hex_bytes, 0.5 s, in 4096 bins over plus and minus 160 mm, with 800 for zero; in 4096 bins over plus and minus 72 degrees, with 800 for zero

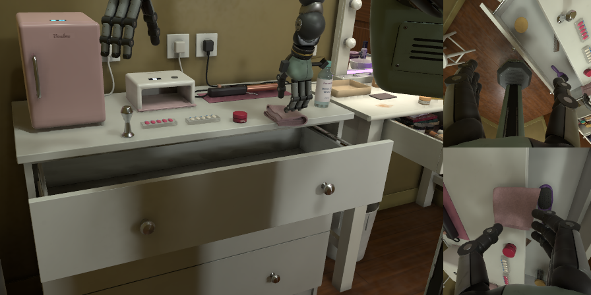R 208 362 1232, -12 96 27, 44 30 -85, 50, tips 0 -35 145, 23 33 147, 0 33 147, -23 33 147. L -159 151 863, 0 100 0, 34 0 94, 126, tips 0 76 145, 23 -74 147, 0 -74 147, -23 -74 147. Camera 624, 2 39 92, 100 -4 0

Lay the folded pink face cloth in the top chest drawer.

7D488C7F896280A83A9988008008008008008008008008008008008007FE8057FF800800800000800800800800800800800800800800800800
